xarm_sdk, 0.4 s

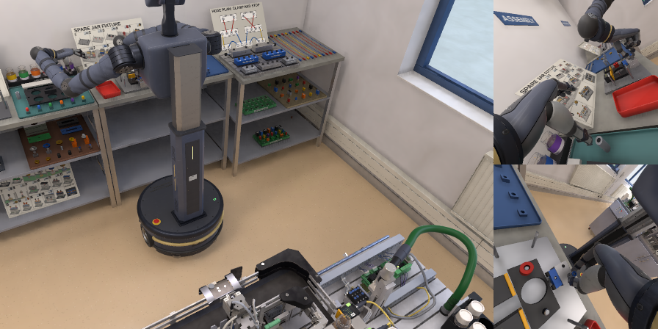R 419 33 75, 3 -1 -100, -85 -53 -2, 1, tips 15 35 124, 16 57 126, 6 45 63, -10 43 56, -22 41 51. L 580 328 143, 15 -48 -86, -25 83 -50, 96, tips 15 12 123, 21 -106 124, 4 -106 125, -13 -107 122, -28 -104 102. Base. Camera -1597 701 1247, 61 -45 -65, -53 -84 8
right.set_servo_cartesian([419.0, 32.9, 74.8, -179.0, -1.4, -57.9])
right.set_gripper_position(10)
right.move_thumb(15.0, 34.8, 124.1)
right.move_index(15.9, 57.0, 125.5)
right.move_middle(6.1, 45.0, 63.1)
right.move_ring(-10.3, 43.3, 56.2)
right.move_little(-22.1, 41.5, 51.3)
left.set_servo_cartesian([580.5, 328.3, 143.4, -149.8, 0.1, -162.9])
left.set_gripper_position(850)
left.move_thumb(15.0, 12.0, 123.1)
left.move_index(21.1, -105.7, 124.2)
left.move_middle(4.0, -106.2, 125.3)
left.move_ring(-12.5, -106.9, 121.5)
left.move_little(-28.1, -104.4, 102.2)
base.move(0.0, 0.0, 0.0)

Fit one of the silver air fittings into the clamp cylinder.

right.set_servo_cartesian([418.8, 33.3, 68.5, -179.0, -1.4, -57.9])
right.set_gripper_position(0)
right.move_thumb(16.4, 48.4, 119.5)
right.move_index(18.1, 43.6, 120.5)
right.move_middle(6.1, 44.9, 63.4)
right.move_ring(-10.4, 43.5, 55.9)
right.move_little(-21.2, 40.7, 52.1)
left.set_servo_cartesian([581.0, 328.5, 142.9, -149.8, 0.0, -162.9])
